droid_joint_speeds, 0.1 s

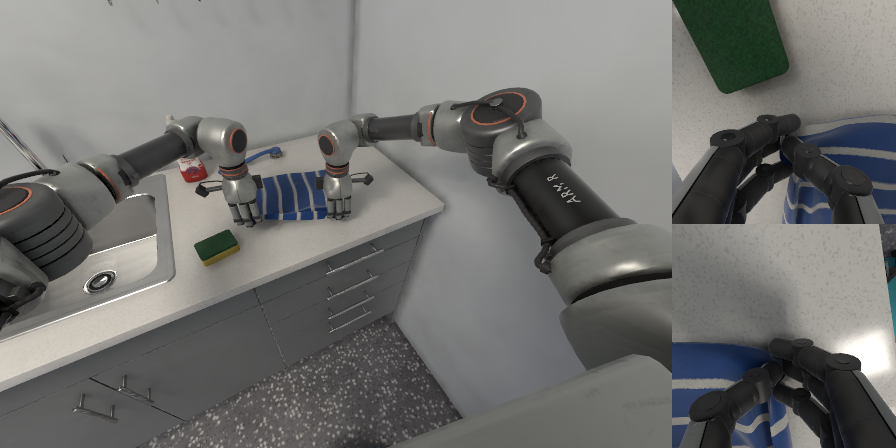R joints 97 21 -123 57 -67 69 35, 680 -181 153, 0 0 -100, -100 10 0, 0, tips 0 -10 144, 23 -3 143, 0 6 147, -23 -5 144. L joints 87 9 -92 45 -90 86 34, 685 61 188, 0 0 -100, 100 -4 0, 0, tips 0 7 145, 23 4 143, 0 -9 148, -23 4 144. Torso joints 725. Base. Camera 127 -22 683, 68 -19 -71, -27 -96 0

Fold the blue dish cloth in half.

[0.11, 0.05, 0.02, 0.07, 0.01, 0.09, 0.02, 1.00, 0.000, 0.000, 0.000, 0.000, 0.000, 0.000, 0.000, 0.000, 0.000, 0.000, 0.000, 0.000, 0.00, 0.01, 0.00, 0.02, 0.00, 0.00, 0.01, 1.00, 0.000, 0.000, 0.000, 0.000, 0.000, 0.000, 0.000, 0.000, 0.000, 0.000, 0.000, 0.000, 0.001, 0.000, 0.000, 0.00]
